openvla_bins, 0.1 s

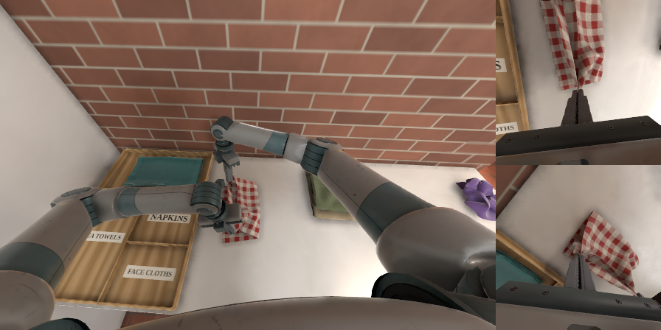R -85 59 811, 1 73 69, 56 56 -61, 2. L -60 242 660, 17 61 78, 98 -16 -9, 2. Base. Head -7 51. Camera 1577, 0 -63 -78

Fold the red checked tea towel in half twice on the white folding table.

125 131 131 128 138 137 0 124 131 132 128 127 128 0 128 128 128 128 128
